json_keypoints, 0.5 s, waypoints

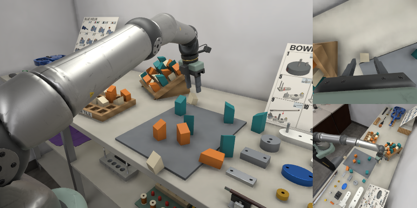R 508 -607 81, 3 -18 -98, -99 -14 -1, 54. Base. Camera -256 -128 406, 85 -34 -41, -38 -92 -4
{"arm": {"points": [503.7, -585.3, 198.8, 544.1, -601.5, 81.0, 471.0, -611.6, 80.5]}, "base": [0.0, 0.0, 0.000]}

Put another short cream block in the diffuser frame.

{"arm": {"points": [505.4, -587.2, 154.2, 545.4, -601.3, 36.1, 472.3, -611.5, 35.6]}, "base": [0.0, 0.1, 0.000]}
